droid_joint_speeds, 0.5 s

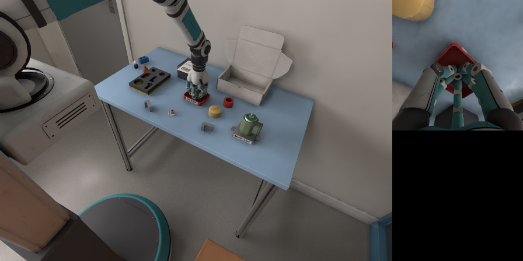R joints 13 73 69 0 38 -85, 677 -136 22, 0 0 -100, 30 95 0, 18, tips 0 -17 147, 16 -5 147, 10 14 148, -9 14 147, -16 -5 147. Torso joints 835. Base. Camera -86 -473 667, 62 27 -74, 44 -89 5

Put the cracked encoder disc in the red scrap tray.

[0.00, -0.15, 0.11, 0.00, 0.05, -0.02, 0.76, 0.000, -0.022, 0.000, 0.021, -0.008, 0.000, 0.016, 0.020, -0.001, -0.017, 0.019, 0.000, -0.023, -0.008, -0.001, 0.000, 0.000, 0.000, 0.000]
